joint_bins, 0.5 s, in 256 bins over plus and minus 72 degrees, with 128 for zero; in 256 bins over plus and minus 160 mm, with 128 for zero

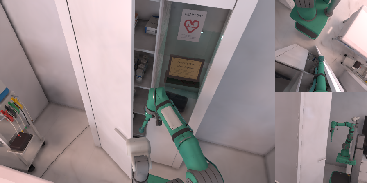R joints -36 -21 8 106 -19 96 -36, 304 244 1032, -2 20 -98, -66 73 17, 40. Torso joints 380. Camera -278 130 1995, 66 17 -73, 27 -96 3

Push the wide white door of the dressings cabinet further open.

147 145 125 111 141 138 72 255 128
